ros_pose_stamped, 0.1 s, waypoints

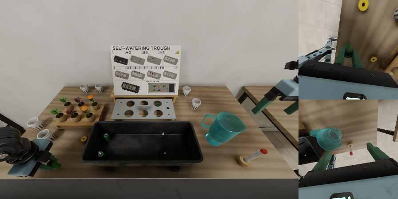R 381 -448 1100, 0 0 -100, 0 -100 0, 110. L 259 407 899, 0 0 -100, 100 0 0, 22. Base. Head 0 46. Camera 137 0 1408, 70 0 -72, 0 -100 0
right_pose: {position: {x: 0.3812, y: -0.4483, z: 1.1003}, orientation: {x: 1.000, y: 0.000, z: 0.000, w: 0.000}}
right_gripper: {position: 0.1100}
left_pose: {position: {x: 0.2591, y: 0.4072, z: 0.8990}, orientation: {x: 0.706, y: 0.708, z: 0.001, w: 0.001}}
left_gripper: {position: 0.0217}
base: {forward: 0.0000, left: 0.0000, turn_left: 0.000}
head: {pan: -0.001, tilt: 0.799}

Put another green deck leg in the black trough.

right_pose: {position: {x: 0.3812, y: -0.4484, z: 1.1002}, orientation: {x: 1.000, y: 0.000, z: 0.000, w: 0.000}}
left_pose: {position: {x: 0.2591, y: 0.3972, z: 0.9790}, orientation: {x: 0.706, y: 0.708, z: 0.001, w: 0.000}}
left_gripper: {position: 0.0000}
base: {forward: 0.0000, left: -0.0001, turn_left: 0.000}
head: {pan: -0.001, tilt: 0.808}
